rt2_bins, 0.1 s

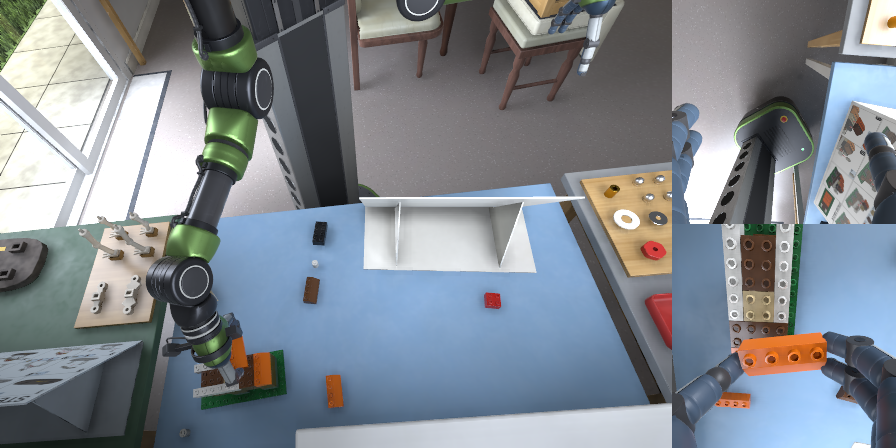R 355 -505 144, -2 0 -100, -94 34 2, 58, tips 0 -38 145, 12 37 147, -12 37 147. L 328 441 329, 0 0 -100, 82 -58 0, 126, tips 0 75 145, 12 -74 147, -12 -74 147. Base. Camera 634 -374 863, -46 24 -86, 60 79 -10

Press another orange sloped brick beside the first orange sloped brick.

0 131 126 123 128 128 123 167 128 128 128 128 128 128 128 128 128 128 128 128 128 128 128 0 128 128 128 128 128 128 128 128 128 128 128 128
